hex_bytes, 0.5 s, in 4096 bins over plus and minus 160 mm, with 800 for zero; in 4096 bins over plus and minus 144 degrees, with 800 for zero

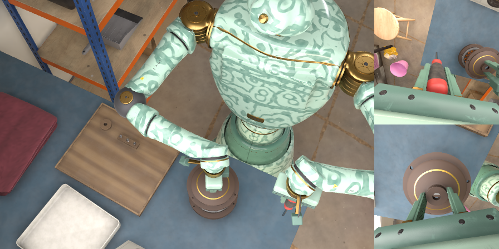R 29 1373 470, -1 100 0, -1 0 100, 45. L 235 1223 360, 0 100 0, -92 0 40, 29. Base. Camera 1545, -3 90 44, 100 4 0

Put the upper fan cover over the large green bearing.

7CF80EA0F8017FF806AFF800800800800800800D47800800800
